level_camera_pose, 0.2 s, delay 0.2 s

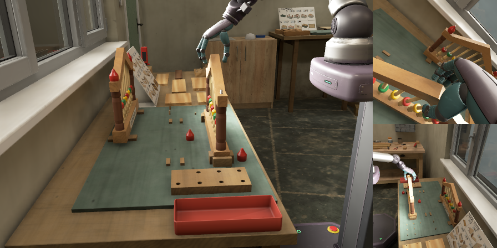R 93 195 1153, 0 100 1, -100 0 -7, 53, tips 15 13 124, 21 81 126, 4 81 125, -12 81 122, -28 83 110. Base. Camera 510, -1 35 94, 100 3 0
R523549538500600501400500493053t500500500i500500500m500500500r500500500l500500500 B500500500

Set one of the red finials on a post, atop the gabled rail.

R523540538500600501400500493052t500501500m500501500
